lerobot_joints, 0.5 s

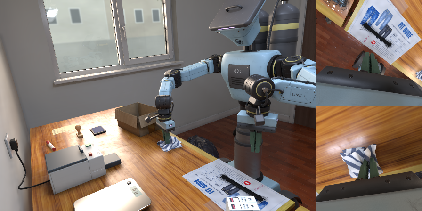R joints 82 13 -96 63 -94 80 -124, 544 -74 16, 0 0 -100, -9 -100 0, 6. L joints 70 57 -59 93 80 -105 57, 471 369 139, 0 0 -100, 42 -91 0, 3. Torso joints 181. Camera 1046 757 510, -47 -83 -30, -85 52 -9
{"right_j1.pos": 81.8, "right_j2.pos": 12.8, "right_j3.pos": -96.0, "right_j4.pos": 63.0, "right_j5.pos": -93.8, "right_j6.pos": 79.6, "right_j7.pos": -123.7, "right_grip.pos": 6, "left_j1.pos": 70.0, "left_j2.pos": 57.1, "left_j3.pos": -58.6, "left_j4.pos": 93.1, "left_j5.pos": 79.6, "left_j6.pos": -104.7, "left_j7.pos": 56.7, "left_grip.pos": 2, "t1.pos": 180.6}

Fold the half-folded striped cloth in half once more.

{"right_j1.pos": 84.6, "right_j2.pos": 13.1, "right_j3.pos": -94.6, "right_j4.pos": 64.5, "right_j5.pos": -92.0, "right_j6.pos": 82.5, "right_j7.pos": -123.4, "right_grip.pos": 4, "left_j1.pos": 70.0, "left_j2.pos": 57.1, "left_j3.pos": -58.6, "left_j4.pos": 93.1, "left_j5.pos": 79.6, "left_j6.pos": -104.7, "left_j7.pos": 56.7, "left_grip.pos": 6, "t1.pos": 180.5}
